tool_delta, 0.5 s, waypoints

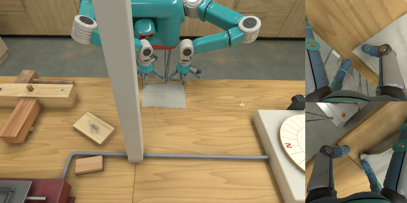R -42 770 829, 0 100 0, 10 0 -100, 35, tips 0 -24 123, 95 0 109, 0 24 123, -91 0 113. L 168 769 825, 1 100 -1, 11 -1 -99, 33, tips 0 23 123, 95 0 110, 0 -23 123, -93 0 112. Camera 1642, 0 76 65, 100 0 0

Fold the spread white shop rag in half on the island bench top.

R496524461499500502502t500499500i501500499m500501500r498500498 L498527461501500503505t500503500i502500499m500497500r497500497
